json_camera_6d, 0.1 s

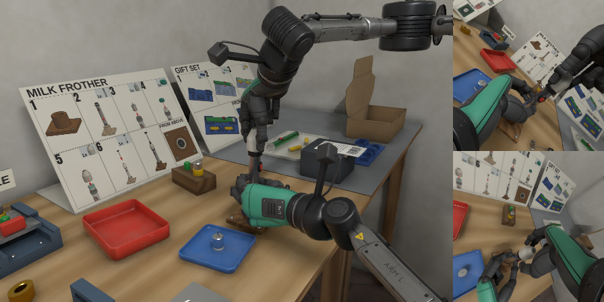R 55 -21 664, 3 94 34, -24 -32 92, 40, tips 15 19 124, 23 74 125, 6 74 125, -10 40 66, -22 39 59. L 56 63 689, -6 -17 98, 100 -4 5, 16, tips 16 -32 124, 26 -62 125, 7 -62 125, -10 -42 56, -22 -41 51. Base. Camera 383, -2 -94 -34
{"right": {"position": [0.055, -0.021, 0.664], "rotation": [-0.971, 0.105, -0.214, -0.237, -0.323, 0.916], "gripper": 0.040, "thumb": [0.015, 0.019, 0.124], "index": [0.023, 0.074, 0.125], "middle": [0.006, 0.074, 0.125], "ring": [-0.010, 0.040, 0.066], "little": [-0.022, 0.039, 0.059]}, "left": {"position": [0.056, 0.063, 0.689], "rotation": [-0.035, -0.984, -0.174, 0.998, -0.045, 0.051], "gripper": 0.016, "thumb": [0.016, -0.032, 0.124], "index": [0.026, -0.062, 0.125], "middle": [0.007, -0.062, 0.125], "ring": [-0.010, -0.042, 0.056], "little": [-0.022, -0.041, 0.051]}, "base": [0.000, 0.000, 0.000]}

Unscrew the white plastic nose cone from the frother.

{"right": {"position": [0.056, -0.020, 0.664], "rotation": [-0.971, 0.109, -0.214, -0.239, -0.322, 0.916], "gripper": 0.035, "thumb": [0.015, 0.024, 0.124], "index": [0.023, 0.070, 0.125], "middle": [0.006, 0.069, 0.125], "ring": [-0.010, 0.040, 0.066], "little": [-0.021, 0.039, 0.059]}, "left": {"position": [0.056, 0.062, 0.689], "rotation": [-0.031, -0.984, -0.176, 0.998, -0.041, 0.052], "gripper": 0.001, "thumb": [0.020, -0.067, 0.107], "index": [0.022, -0.046, 0.119], "middle": [0.005, -0.044, 0.116], "ring": [-0.010, -0.042, 0.056], "little": [-0.021, -0.041, 0.051]}, "base": [0.000, 0.000, 0.000]}
